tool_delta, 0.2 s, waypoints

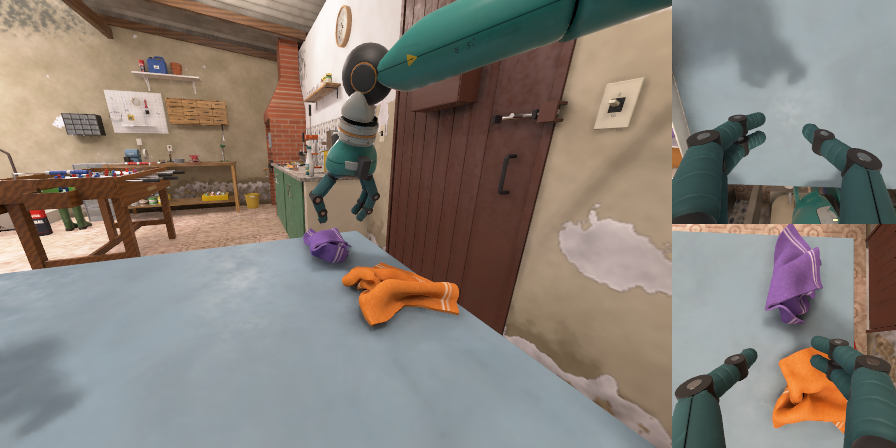R 11 119 456, -14 92 37, 91 -3 42, 59, tips 0 -39 145, 12 38 147, -12 37 146. L -302 121 123, 0 100 0, 94 0 34, 40, tips 0 29 146, 12 -28 146, -12 -28 146. Base. Head -20 17. Camera 263, 0 29 96, 100 0 0

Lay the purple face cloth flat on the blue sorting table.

R527507517499509504501t500500500i500500500m500500500 L500500501500500500499t500500500i500500500m500500500 B500500500
